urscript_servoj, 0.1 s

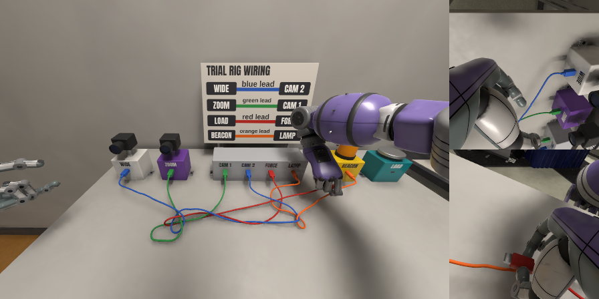R joints 137 30 -123 60 -61 114 30, 523 -299 58, -1 -25 -97, -100 3 0, 5, tips 18 32 106, 19 60 108, 6 45 63, -10 43 56. L joints 93 107 -63 104 145 -60 109, 445 394 177, 60 -80 -3, 0 -3 100, 26, tips 15 -19 124, 15 -76 125, 6 -44 74, -10 -40 66. Torso joints 332. Base. Camera 202 1 394, 85 1 -52, 1 -100 0
servoj([2.3862, 0.5162, -2.1477, 1.0425, -1.0665, 1.9857, 0.5267]) # right
rq_move(241) # right
set_thumb([0.018, 0.032, 0.106]) # right
set_index([0.019, 0.060, 0.108]) # right
set_middle([0.006, 0.045, 0.063]) # right
set_ring([-0.010, 0.043, 0.056]) # right
servoj([1.6155, 1.8762, -1.0957, 1.8083, 2.5341, -1.0492, 1.9091]) # left
rq_move(185) # left
set_thumb([0.015, -0.019, 0.124]) # left
set_index([0.015, -0.076, 0.125]) # left
set_middle([0.006, -0.044, 0.074]) # left
set_ring([-0.010, -0.040, 0.066]) # left
set_torso([0.332])
set_base([0.000, 0.000, 0.0000])

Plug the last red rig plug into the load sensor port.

servoj([2.4252, 0.5809, -2.1851, 1.1550, -1.1444, 1.9802, 0.5231]) # right
rq_move(255) # right
set_thumb([0.018, 0.038, 0.104]) # right
set_index([0.020, 0.053, 0.105]) # right
rq_move(186) # left
set_thumb([0.015, -0.018, 0.124]) # left
set_index([0.015, -0.075, 0.125]) # left
set_middle([0.006, -0.044, 0.075]) # left
set_base([0.000, 0.000, 0.0001])
